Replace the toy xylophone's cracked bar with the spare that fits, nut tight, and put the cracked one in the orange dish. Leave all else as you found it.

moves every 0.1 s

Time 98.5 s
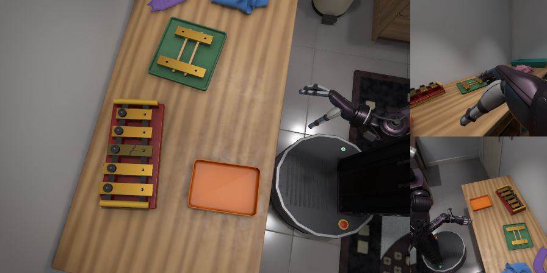C575 R566678317415552492469463587080t513490603i518589604m503589605r489590602l476588586e670651327

R499500499
Rm500499500
Ri498500500m500484499r500491501l500498501
Ri496500500m500463488r500464495l502480506
Ri496500500m501452468r502446473l505455497
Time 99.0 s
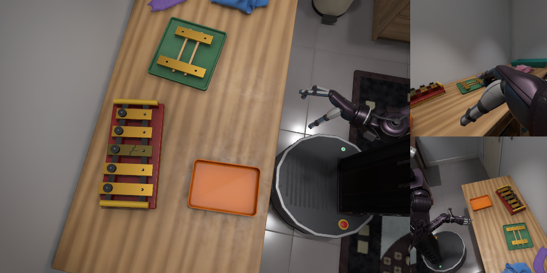C575 R566678317415552492469463587074t513490603i515589604m503563600r489567602l477577590e670651327

Ri497500500m502463463r502455456l506448474
Rm502483472l504466460
Rr501496480
Rm500499494l500499487
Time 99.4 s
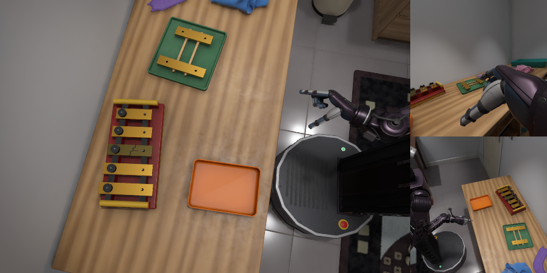C575 R566678317415552492469463587060t513489603i513589604m505536566r492533559l482533553e670651327

Rm500500496r500501496l500500496
Rl500500498 B500500502
Rr500500498 B500500508
Rr500500499 B501499516
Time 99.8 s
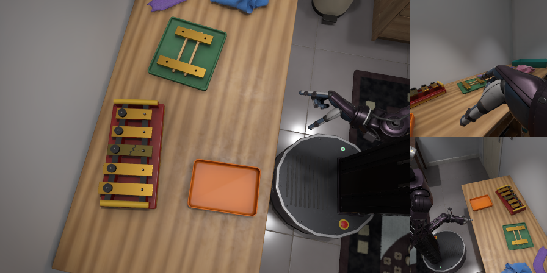C575 R565678316415552490468463587061t513489603i513589604m505536563r492533556l482533551e669651327

B502499524
B502498531
B502498539
B503498547
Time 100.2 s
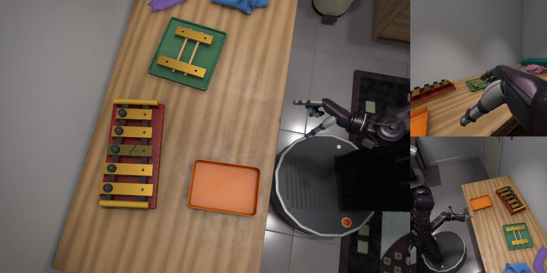C575 R561678308416552482459463583061t513489603i513589604m505536563r492534556l482533551e664651330

B503498553
B503497559
B504496564
B505496569
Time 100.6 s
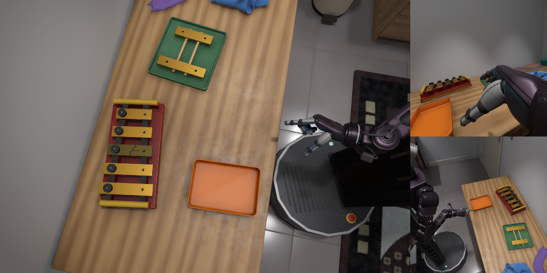C575 R556678294421552467445463575061t513489603i513589604m505536563r492534556l482533551e655651333

B505497575
B505497577
B504496581
B504496583
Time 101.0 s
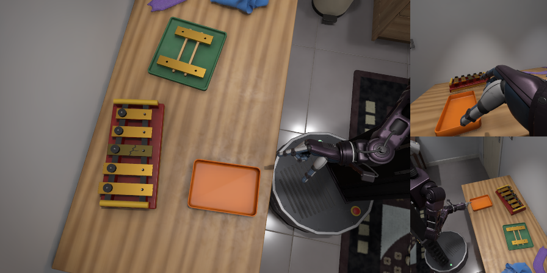C575 R553678274431552450429463560061t513489603i513589604m505536563r492534556l482533551e640651335

B505496584
B505496584
B505496584
B505496584
